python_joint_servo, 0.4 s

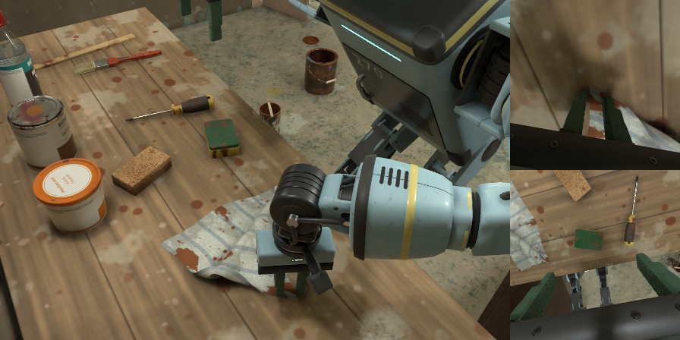R joints 156 32 -90 94 -61 105 -114, 476 -146 284, 0 0 -100, 0 -100 0, 110. L joints 129 48 -101 98 92 -82 112, 549 270 13, 2 0 -100, 89 -46 2, 23. Torso joints 307. Camera 824 600 672, -39 -62 -68, -85 53 0
right.servo_j([2.718, 0.559, -1.567, 1.639, -1.062, 1.827, -1.993])
right.gripper.move(0.110)
left.servo_j([2.251, 0.842, -1.762, 1.706, 1.605, -1.433, 1.955])
left.gripper.move(0.023)
torso.move(0.307)

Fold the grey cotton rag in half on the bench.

right.servo_j([2.718, 0.557, -1.568, 1.636, -1.063, 1.828, -1.994])
left.servo_j([2.243, 0.830, -1.762, 1.690, 1.601, -1.426, 1.950])
left.gripper.move(0.012)
